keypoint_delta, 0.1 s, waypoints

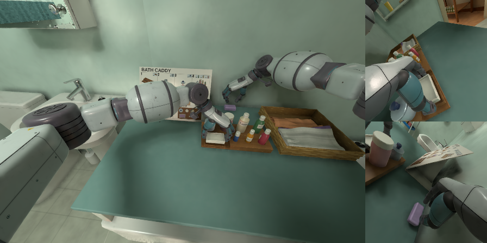R 319 450 724, 2 98 19, -99 0 11, 36, tips 21 30 153, 30 86 154, 5 86 155. L 163 481 433, 0 100 0, -99 0 12, 86, tips 21 -4 153, 30 -110 155, 6 -110 155. Base. Head -6 41. Camera 527, 0 66 75, 100 0 0

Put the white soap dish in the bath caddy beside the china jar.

R500499500495501500504501499t500500500i500500500m500500499 L499504499516500498486500504t500489500i500506500m500504499 B500500500 E498499
